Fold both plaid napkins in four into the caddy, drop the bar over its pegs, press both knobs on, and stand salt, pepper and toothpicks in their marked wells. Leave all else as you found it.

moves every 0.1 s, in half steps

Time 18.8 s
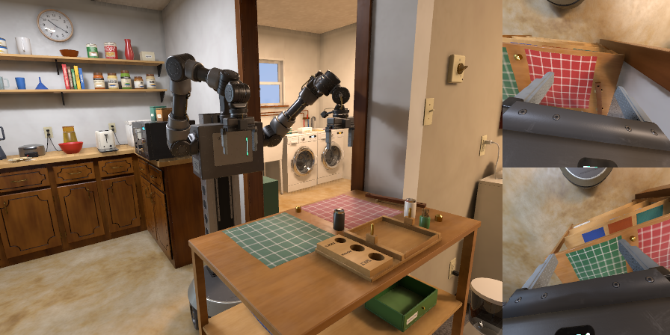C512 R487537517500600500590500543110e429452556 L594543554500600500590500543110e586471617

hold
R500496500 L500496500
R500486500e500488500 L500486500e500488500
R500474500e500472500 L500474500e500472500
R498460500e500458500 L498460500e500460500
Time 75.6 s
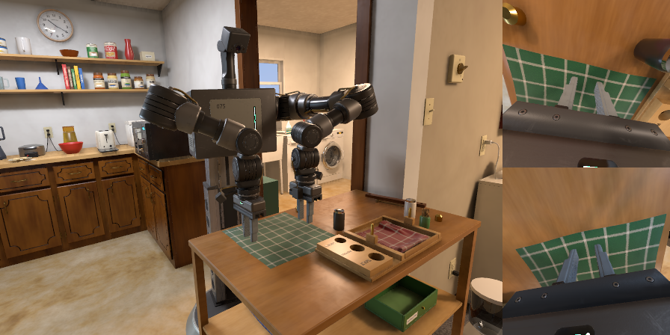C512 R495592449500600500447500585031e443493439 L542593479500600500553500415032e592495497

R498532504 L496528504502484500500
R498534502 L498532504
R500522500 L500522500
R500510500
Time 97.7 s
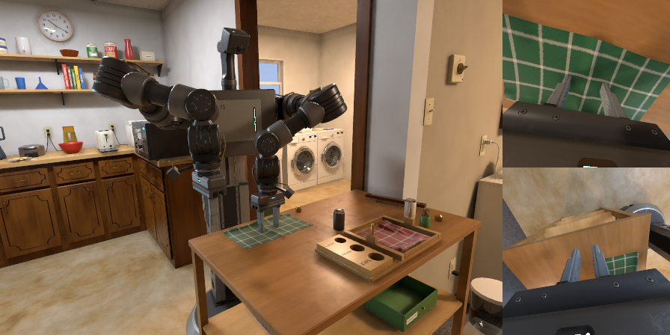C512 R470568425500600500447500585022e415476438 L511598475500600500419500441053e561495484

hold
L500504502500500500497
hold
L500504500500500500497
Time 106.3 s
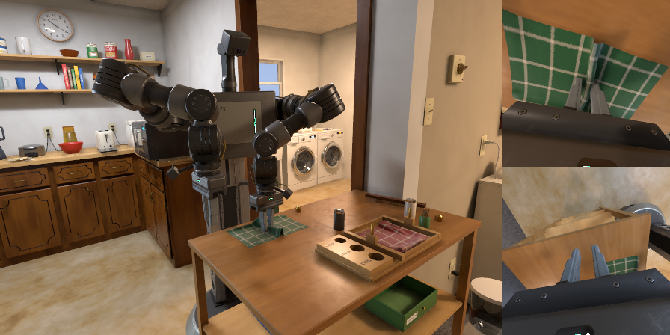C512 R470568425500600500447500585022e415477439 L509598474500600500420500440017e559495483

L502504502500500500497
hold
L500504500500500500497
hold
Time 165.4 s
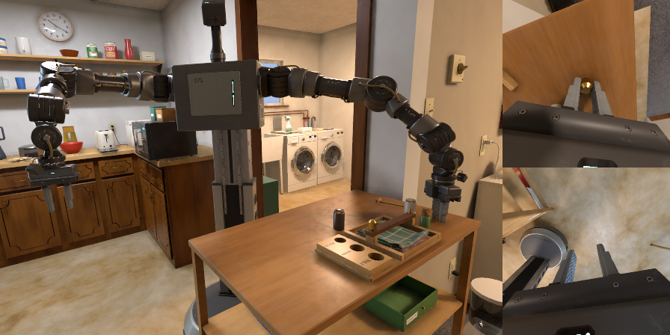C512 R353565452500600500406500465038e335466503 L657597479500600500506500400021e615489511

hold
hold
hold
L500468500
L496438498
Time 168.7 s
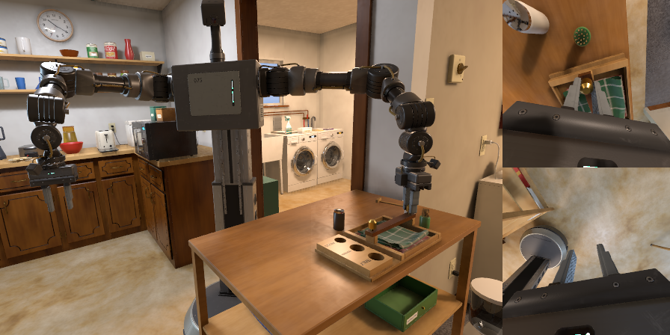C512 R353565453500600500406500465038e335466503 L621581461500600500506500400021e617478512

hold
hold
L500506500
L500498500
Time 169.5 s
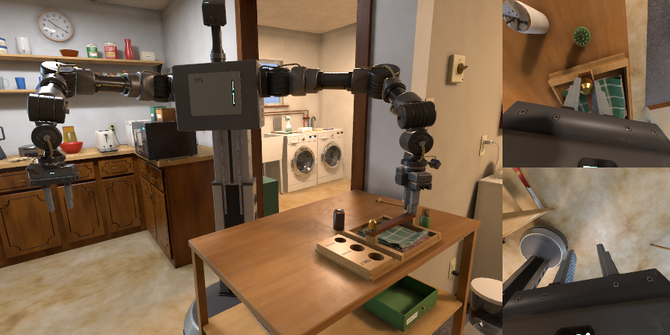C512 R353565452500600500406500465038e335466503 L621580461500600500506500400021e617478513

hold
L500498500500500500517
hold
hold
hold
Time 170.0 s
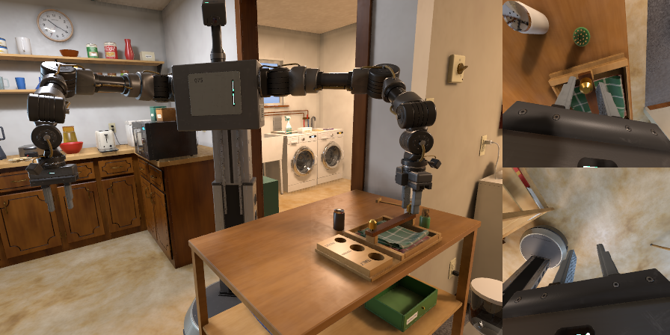C512 R353565452500600500406500465038e335466503 L621580461500600500506500400038e617478513

L498484502
L500458502
L507442511500500500507
L517448530
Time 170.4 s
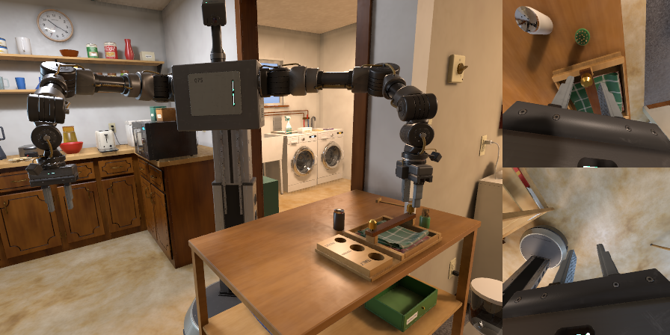C512 R353565452500600500406500465038e335466503 L622573461500600500506500400045e619476516

L530468551500500500506
L537490564
L544512576
L551524587
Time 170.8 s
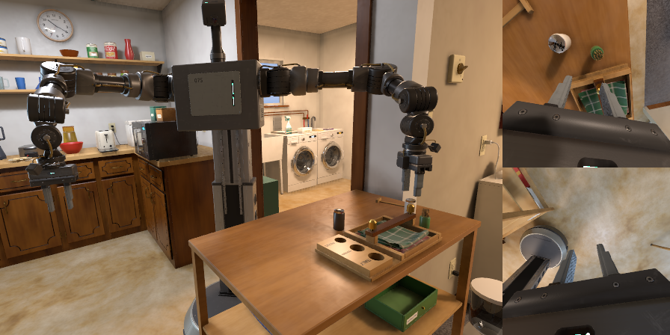C512 R353565452500600500406500465038e335466503 L628570474500600500506500400051e623474528

L551528585e511502567
L544524576e508506557
L529516549
L515508525
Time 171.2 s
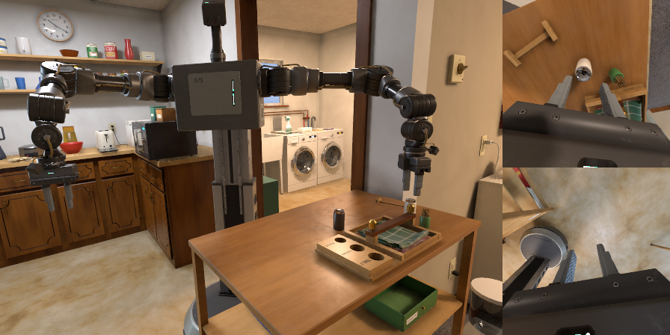C512 R353564452500600500406500465038e335465503 L637575488500600500506500400051e624475540

hold
hold
hold
L500528500
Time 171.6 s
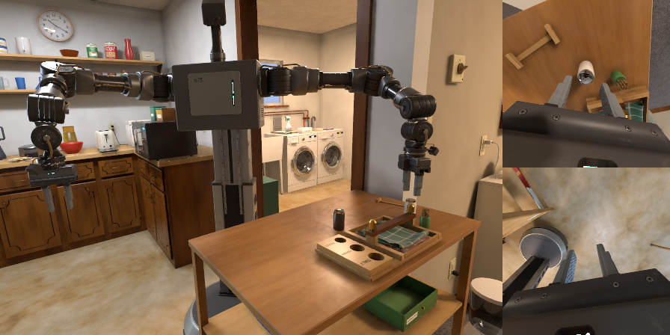C512 R353565452500600500406500465038e335466503 L637575489500600500506500400051e624475540

L500554500
L500570500
L500564498
L500542500
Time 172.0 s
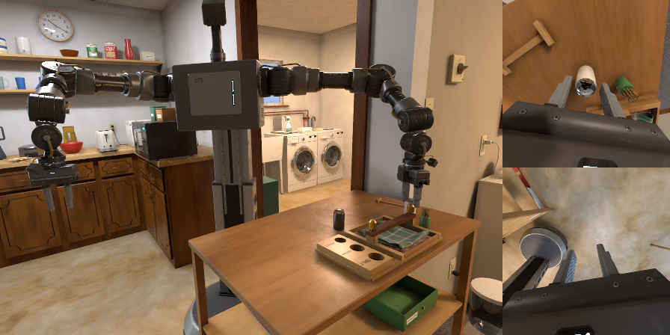C512 R353565452500600500406500465038e335465503 L638586489500600500506500400051e623476533

L500516500500500500500
L500500502
L498498502500500500460
L498498500500500500460
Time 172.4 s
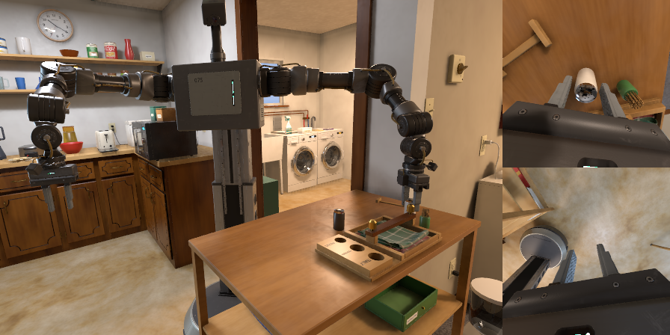C512 R353565452500600500406500465038e335465503 L637589489500600500506500400051e623476531

L500500498500500500460
L502500500500500500464
L500500500
hold
hold
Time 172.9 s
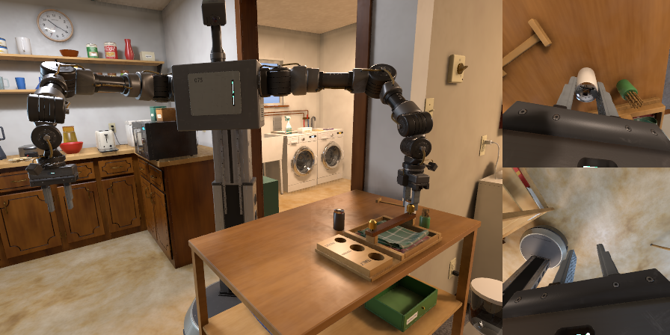C512 R353565452500600500406500465038e335466503 L637589489500600500506500400035e623476531

hold
hold
L496472496
L489444487
L473422469
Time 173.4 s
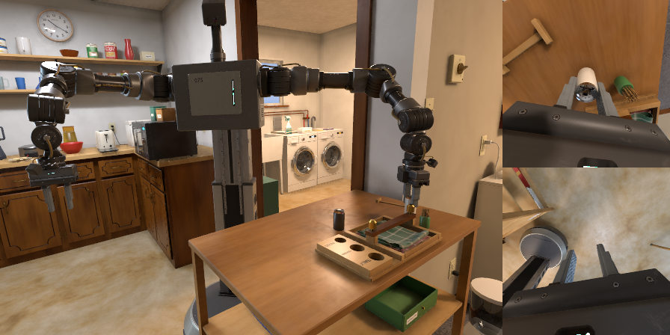C512 R353565452500600500406500465038e335465503 L637584488500600500506500400035e624476534

L457418450
L445416437
L440420430
L436432426
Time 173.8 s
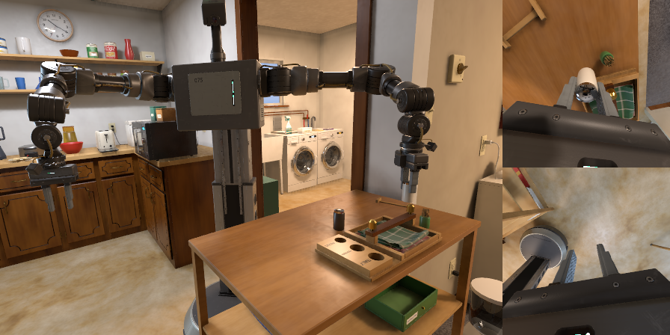C512 R353565452500600500406500465038e335465503 L627568477500600500506500400035e623474532

L431446421
L427466415
L422482410
L422494410
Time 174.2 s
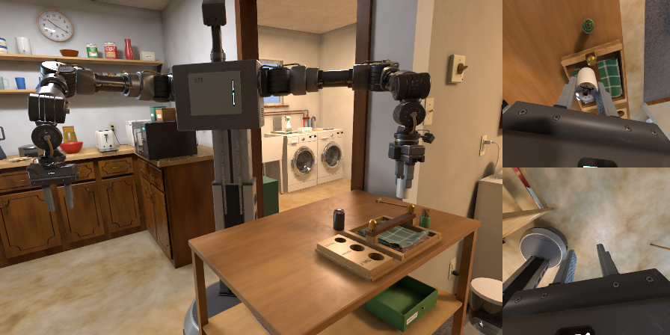C512 R353565452500600500406500465038e335465503 L613560460500600500506500400035e619473516

L422498410
L422498410e452494407
L420500410e444488403
L420500410e436478404
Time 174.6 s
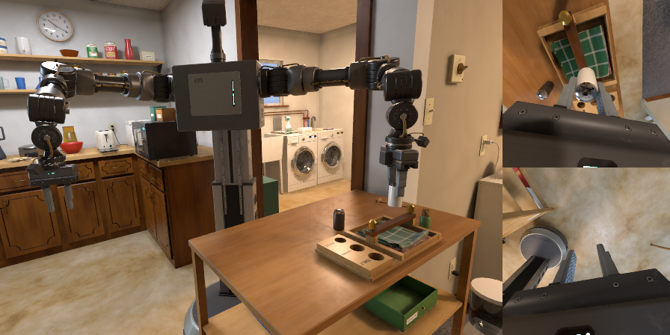C512 R353565452500600500406500465038e335466503 L598560442500600500506500400035e610472497

L422504410e430486407
L424518413e424500411
L429538417
L436560426
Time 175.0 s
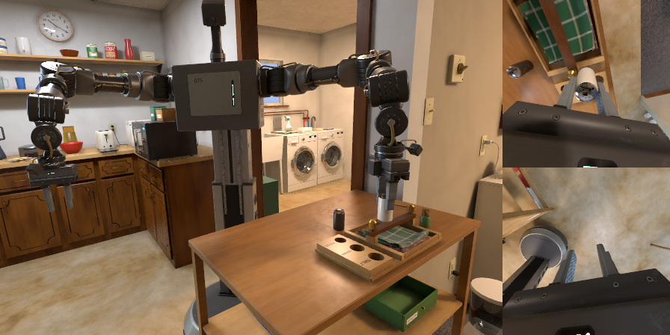C512 R353565452500600500406500465038e335465503 L583563424500600501506501400035e594472479

L445576435
L461574456
L477564474
L493540491
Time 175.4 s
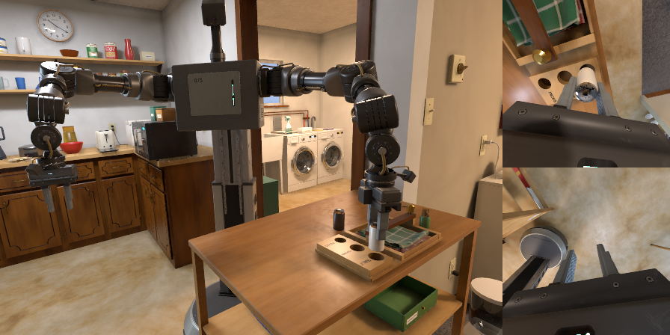C512 R353565452500600500406500465038e335466503 L574576414500600501506501400035e580481469

hold
hold
hold
hold
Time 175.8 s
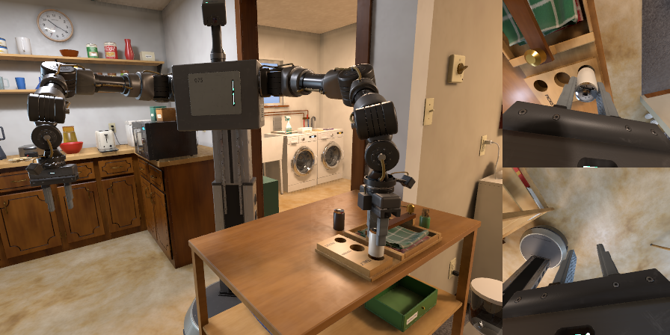C512 R353565452500600500406500465038e335466503 L574580414500600500506500400035e579483468

L500502500
L502504502
L502514502
L502522502
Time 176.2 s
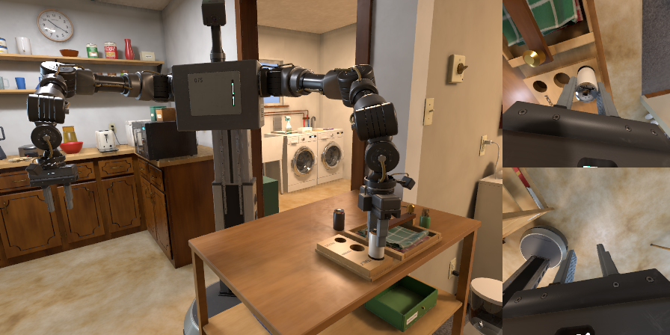C512 R353565452500600500406500465038e335466503 L574581414500600500506500400035e579484468

L500528502
L500526500
L500516500
hold
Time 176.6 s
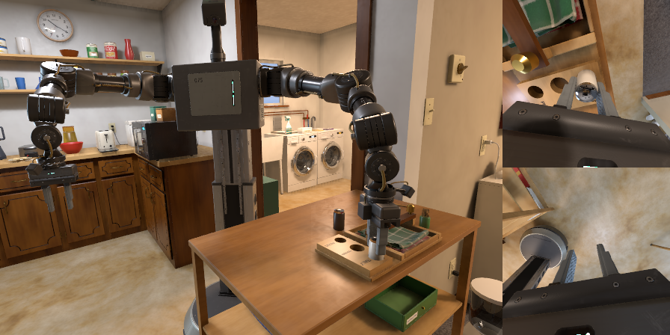C512 R353565452500600500406500465038e335466503 L574586414500600500506500400035e577487468

hold
L500500500500500500513
hold
hold
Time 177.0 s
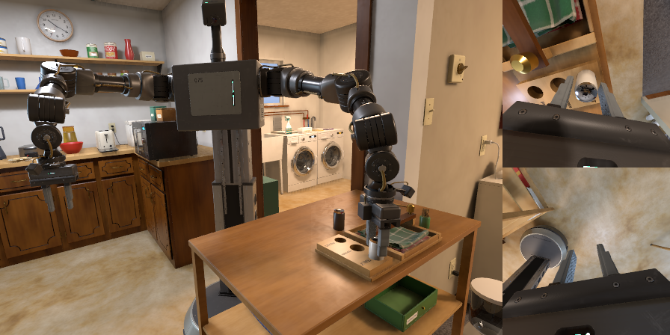C512 R353565452500600500406500465038e335466503 L574586414500600500506500400048e577487468

hold
L500484502
L500458502
L499434510
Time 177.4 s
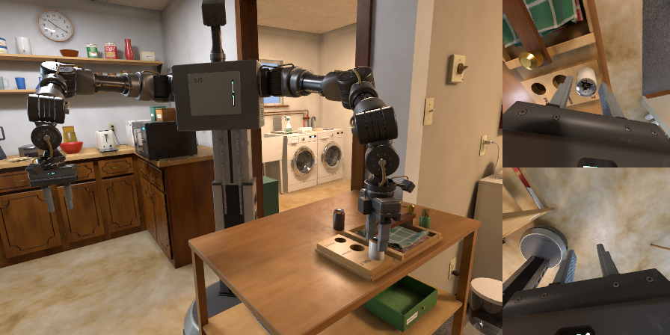C512 R353565452500600500406500465038e335466503 L574581414500600500506500400048e578485468

L497424528
L494434557500500500503
L493460585
L491482606
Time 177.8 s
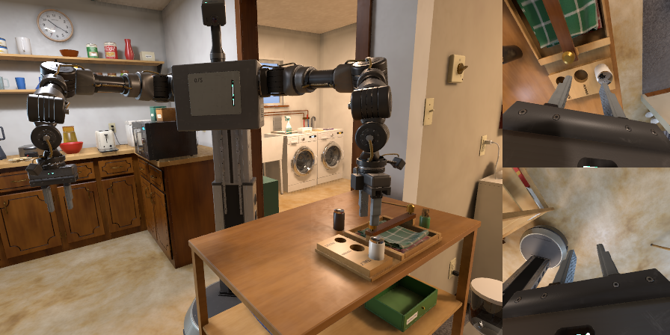C512 R353565452500600500406500465038e335466503 L573570426500600500506500400051e591477476

L490492614
L490500616
L490508614
L488518616e546500557
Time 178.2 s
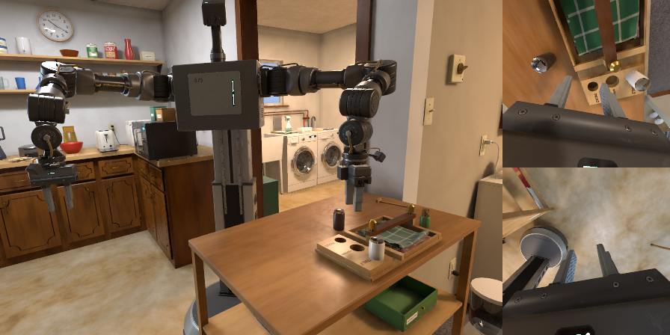C512 R353565452500600500406500465038e335466503 L571570449500600499506499400051e604476490

L488524614
L489522604
L491520589
L495514563
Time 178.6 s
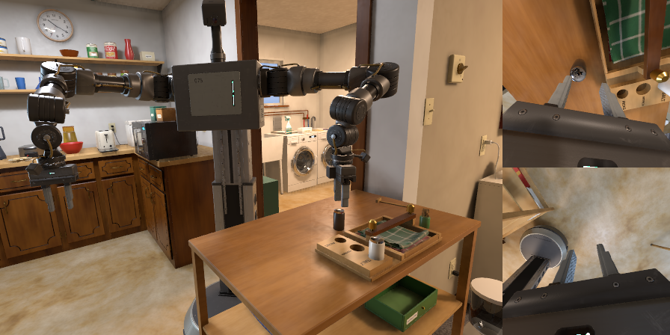C512 R353565452500600500406500465038e335466503 L568574468500600500506500400051e611478500

L497508530
L499502508
hold
hold
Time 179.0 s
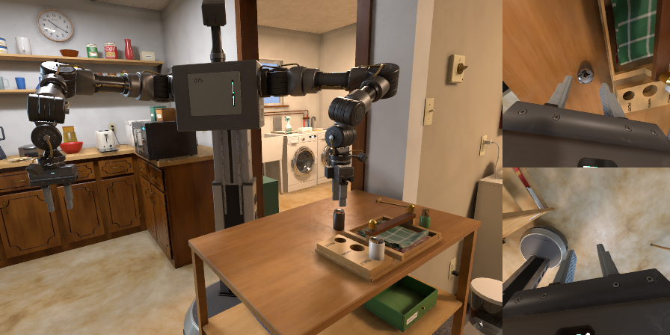C512 R353565452500600500406500465038e335466503 L568575471500600500506500400051e612478502

L500528502
L502556502
L502572504
L500564500
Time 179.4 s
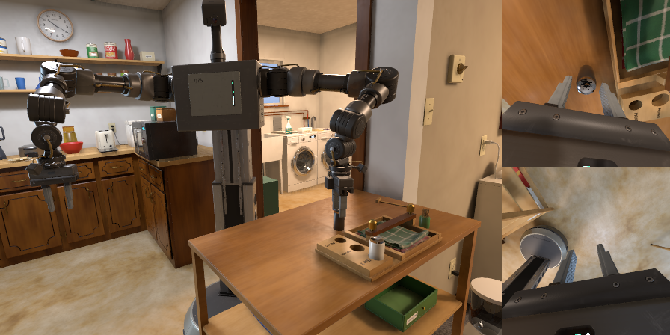C512 R353565452500600500406500465038e335466503 L568586471500600501506501400051e611482500

L500540500
L500516500
hold
L500498502498500500460
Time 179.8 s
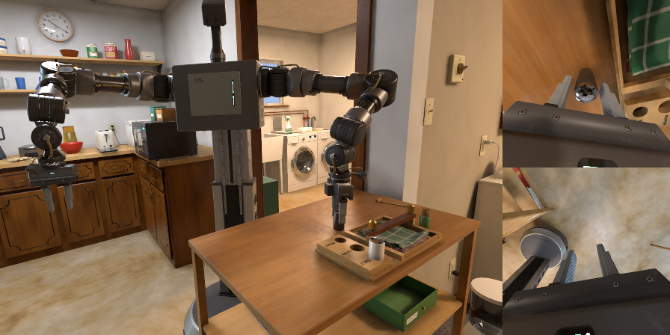C512 R353565452500600500406500465038e335466503 L568589471500600500506500400051e610484499

L500498500500500500460
L500500500500500500460
L500500500500500500460
L500500500
hold
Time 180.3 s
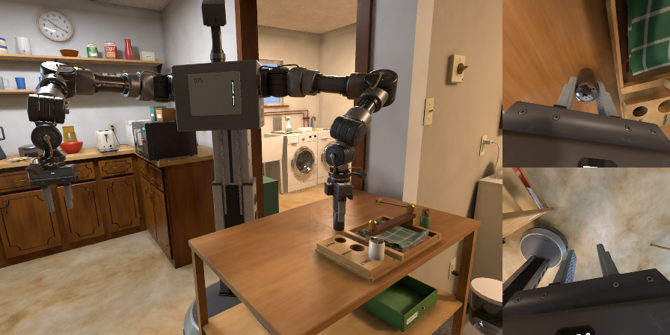C512 R353565452500600500406500465038e335466503 L568589471500600500506500400035e610484499

hold
hold
L499474494
L499450486500502500500
L499442472500506500500
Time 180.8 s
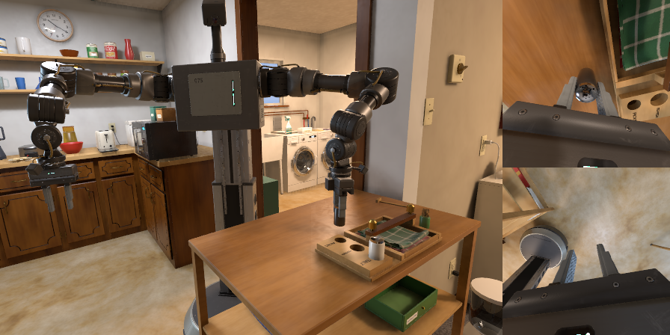C512 R353565452500600500406500465038e335466503 L568583469500600500505500400035e610482500

L498452458500512500500e492474483
L497456438500516500500
L496454422500518500500
L497454412500520500500
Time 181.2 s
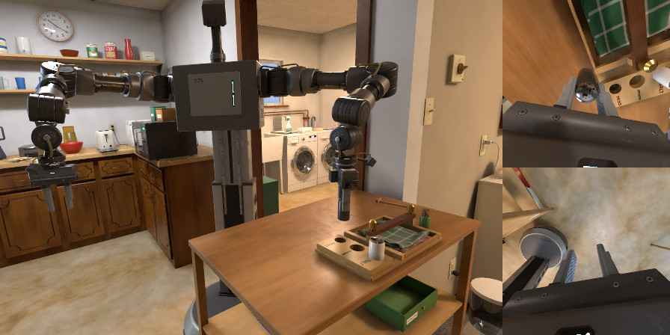C512 R353565452500600500406500465038e335466503 L568574456499600500494500400035e608478495

L496456404500522498500
L495460400500522498500
L493464398500520500500
L495478412500518500500
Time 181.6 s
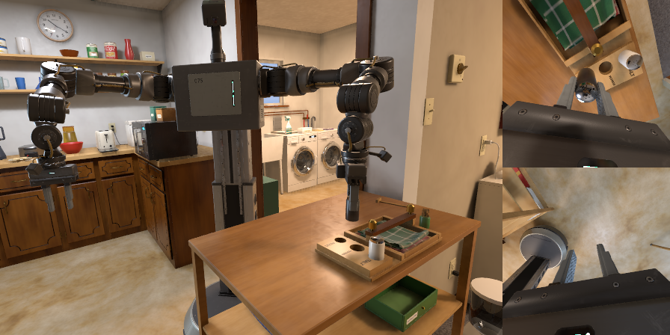C512 R353565452500600500406500465038e335466503 L567566436499600501479500402035e599475484

L497496430498516498500
L498528446498518498500e458506460
L500556460498520500500
L499570476500518500500
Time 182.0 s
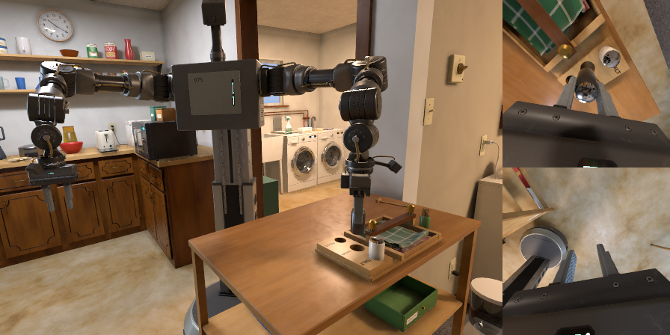C512 R353564452500600500406500465038e335465503 L567571426500600500468500405035e590476476

L501566492500514500500
L500540500
L502514502
L500500502
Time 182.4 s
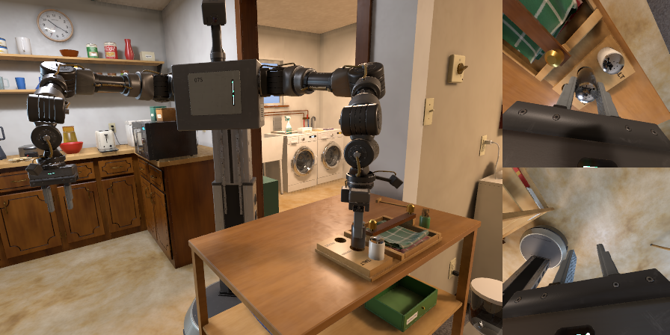C512 R353565452500600500406500465038e335465503 L567580425500600500462500407035e588481474

hold
hold
L498502500
L498504502
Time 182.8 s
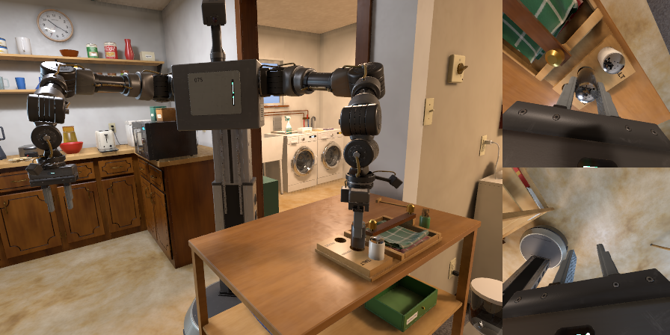C512 R353565452500600500406500465038e335465503 L567580425500600500462500407035e588481474

L498512502
L500522502
L500528502
L500526500
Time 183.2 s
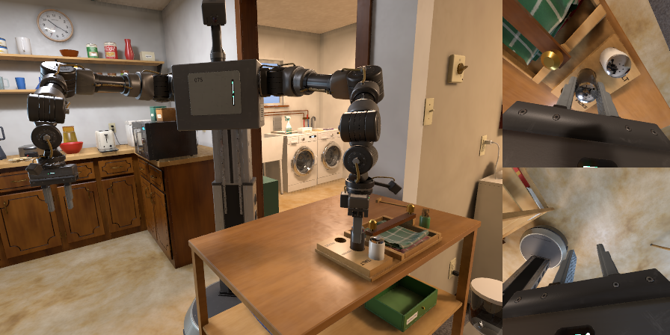C512 R353565452500600500406500465038e335465503 L567585426500600500463500407035e587483474

L500516500
hold
hold
hold
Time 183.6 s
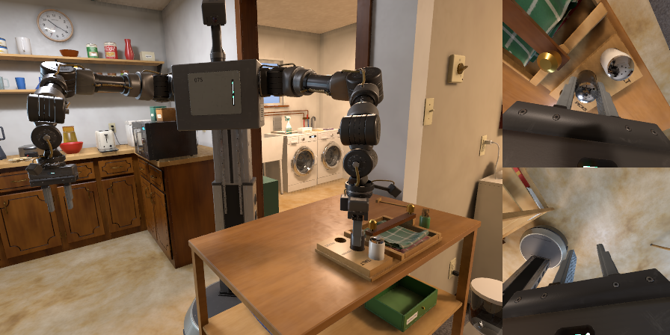C512 R353565452500600500406500465038e335465503 L567586426500600500462500407035e586484474

hold
L500500500500502500513
hold
hold
hold
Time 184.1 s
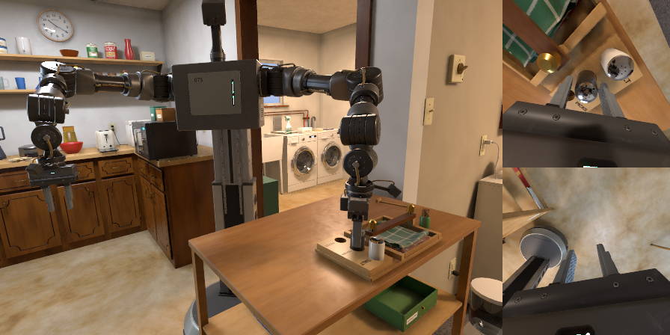C512 R353565452500600500406500465038e335465503 L567586426500600500462500408048e587484474

L498484500
L498456500
L502432502
L508420503
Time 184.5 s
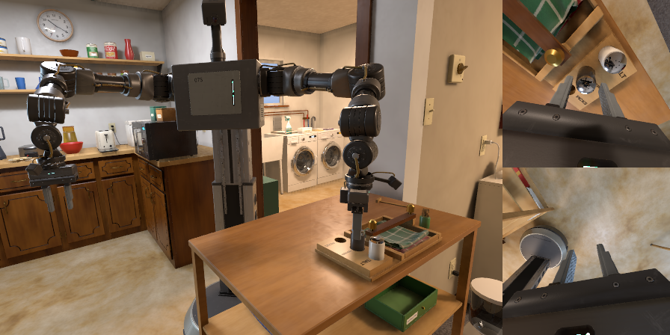C512 R353565452500600500406500465038e335465503 L567579426500600500462500408048e589480475

L524432514
L541456524500498500500
L564480537
L583492547500500500500
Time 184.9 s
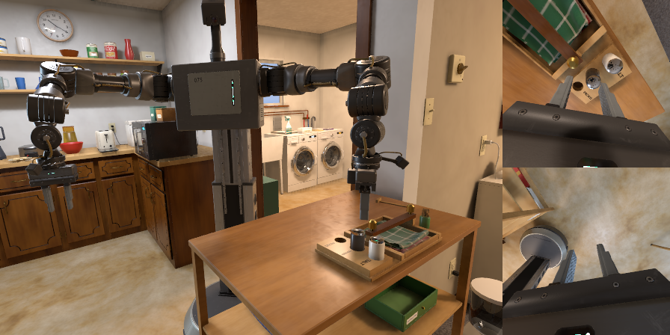C512 R353565452500600500406500465038e335465503 L574569430500600500462500407048e596475481

L596498556
L601498560
L601500560
L601500560
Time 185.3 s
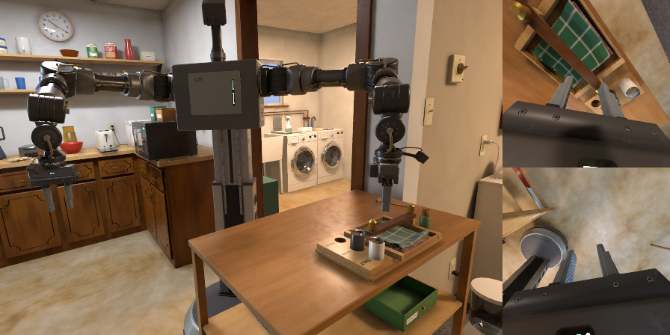C512 R353565452500600500406500465038e335465503 L594568442500600500462499407048e608474495

L601500560
L603500560
L603500558500500498497
L601500558500500498497
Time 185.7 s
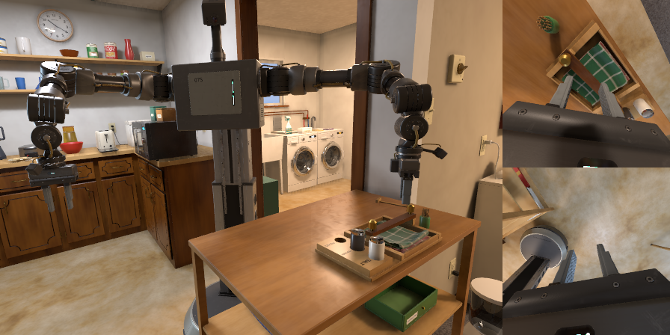C512 R353565452500600500406500465038e335465503 L612569452500600500462499408048e616474509

L599506558
L599516558
L584528549
L564542537
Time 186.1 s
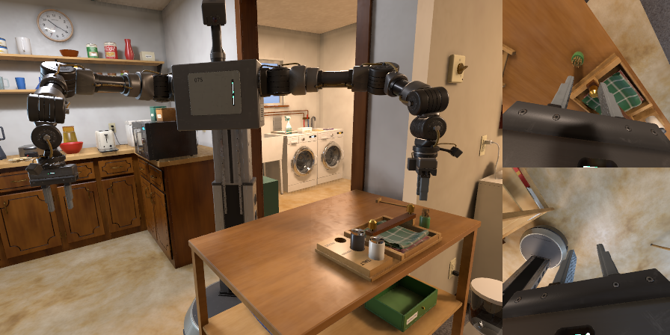C512 R353565452500600500406500465038e335465503 L633571465500600500462500407045e620475518

L536538520
L515522508
hold
hold
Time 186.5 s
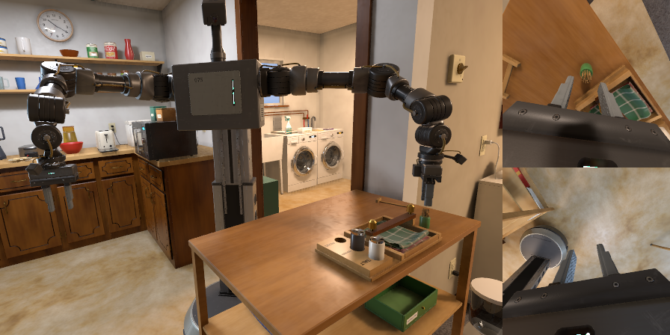C512 R353565452500600500406500465038e335465503 L638577468500600500462500408045e620476518

hold
L500518500
L500538498500498502500
L500554500
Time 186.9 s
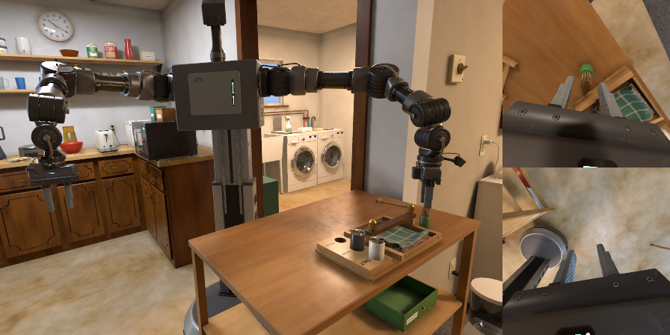C512 R353565452500600500406500465038e335465503 L638580468500600500462500407045e619477517

L500556500
L500554500
L500544500
L500528500
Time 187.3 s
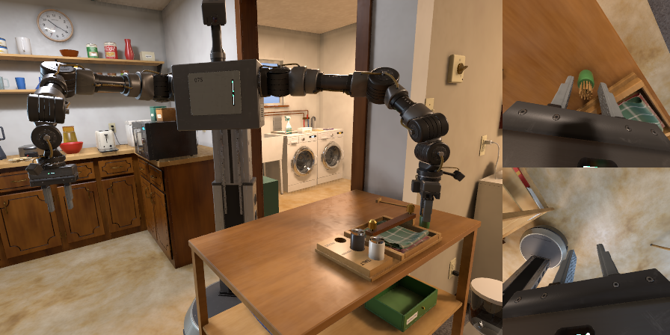C512 R353565452500600500406500465038e335465503 L638591468500600500463500407045e617482512

hold
hold
L500498502500500500460
L498498502500500500460
